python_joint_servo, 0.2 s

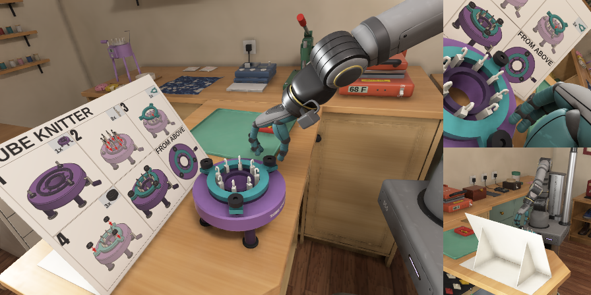R joints -5 -10 3 125 -33 37 55, 442 7 137, 1 -1 -100, 90 -43 1, 37, tips 13 15 104, 18 64 106, 3 64 105. Torso joints 539. Base. Camera 419 448 425, 23 -82 -52, -97 -20 -11
arm.servo_j([-0.082, -0.182, 0.059, 2.185, -0.571, 0.652, 0.956])
arm.gripper.move(0.037)
arm.move_thumb(0.013, 0.015, 0.104)
arm.move_index(0.018, 0.064, 0.106)
arm.move_middle(0.003, 0.064, 0.105)
torso.move(0.539)
base.move(0.000, 0.000, 0.000)

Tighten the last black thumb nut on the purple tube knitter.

arm.servo_j([-0.087, -0.182, 0.053, 2.185, -0.571, 0.653, 0.956])
